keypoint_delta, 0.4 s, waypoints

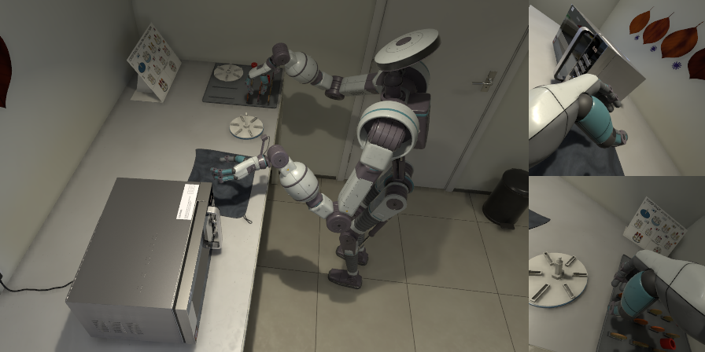R -16 1303 1831, 0 100 -1, -98 0 18, 36, tips 22 30 154, 34 86 155, 9 86 155. L -169 1248 1211, -90 26 36, 37 0 93, 56, tips 21 -20 153, 34 -96 154, 9 -96 154. Base. Camera 1439, 1 73 68, 100 -2 0

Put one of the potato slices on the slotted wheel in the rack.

R559513658504501503494501499t500500500i500500500m500500500 L500500500502500505499500496t500499500i500500500m500500500 B500500500
